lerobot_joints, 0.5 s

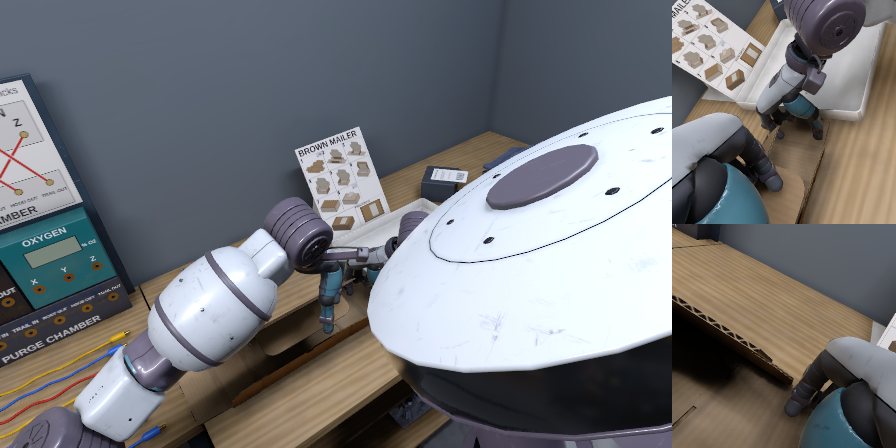R joints 55 59 -39 118 51 -62 40, 664 -244 22, -3 19 -98, 99 17 0, 47, tips 22 11 153, 22 103 154, 9 54 86. L joints 93 24 -64 123 61 -97 44, 545 -87 183, -15 14 -98, -72 66 20, 48, tips 21 -11 153, 21 -104 155, 9 -54 93. Torso joints 454. Base. Camera 16 202 808, 70 -42 -57, -56 -82 -9
{"right_j1.pos": 55.4, "right_j2.pos": 58.8, "right_j3.pos": -38.7, "right_j4.pos": 117.8, "right_j5.pos": 50.6, "right_j6.pos": -62.0, "right_j7.pos": 40.2, "right_grip.pos": 40, "right_thumb_x.pos": 21.6, "right_thumb_y.pos": 10.7, "right_thumb_z.pos": 152.7, "right_index_x.pos": 21.6, "right_index_y.pos": 102.6, "right_index_z.pos": 154.4, "right_middle_x.pos": 8.7, "right_middle_y.pos": 54.1, "right_middle_z.pos": 85.6, "left_j1.pos": 93.2, "left_j2.pos": 24.4, "left_j3.pos": -64.3, "left_j4.pos": 123.0, "left_j5.pos": 61.2, "left_j6.pos": -96.7, "left_j7.pos": 44.3, "left_grip.pos": 41, "left_thumb_x.pos": 21.3, "left_thumb_y.pos": -10.5, "left_thumb_z.pos": 153.1, "left_index_x.pos": 21.1, "left_index_y.pos": -104.4, "left_index_z.pos": 154.6, "left_middle_x.pos": 8.5, "left_middle_y.pos": -54.3, "left_middle_z.pos": 93.4, "t1.pos": 454.3, "forward.pos": 0.0, "left.pos": 0.0, "turn_left.pos": 0.0}

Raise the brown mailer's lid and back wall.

{"right_j1.pos": 54.4, "right_j2.pos": 58.4, "right_j3.pos": -39.1, "right_j4.pos": 117.0, "right_j5.pos": 49.6, "right_j6.pos": -60.6, "right_j7.pos": 40.1, "right_grip.pos": 39, "right_thumb_x.pos": 21.5, "right_thumb_y.pos": 12.3, "right_thumb_z.pos": 152.9, "right_index_x.pos": 21.6, "right_index_y.pos": 104.6, "right_index_z.pos": 154.4, "right_middle_x.pos": 8.7, "right_middle_y.pos": 54.1, "right_middle_z.pos": 90.5, "left_j1.pos": 89.6, "left_j2.pos": 25.5, "left_j3.pos": -66.6, "left_j4.pos": 126.2, "left_j5.pos": 58.0, "left_j6.pos": -95.0, "left_j7.pos": 44.5, "left_grip.pos": 41, "left_thumb_x.pos": 21.2, "left_thumb_y.pos": -10.7, "left_thumb_z.pos": 153.1, "left_index_x.pos": 21.4, "left_index_y.pos": -106.6, "left_index_z.pos": 154.7, "left_middle_x.pos": 8.5, "left_middle_y.pos": -53.5, "left_middle_z.pos": 92.9, "t1.pos": 453.6, "forward.pos": 0.0, "left.pos": 0.1, "turn_left.pos": 0.0}
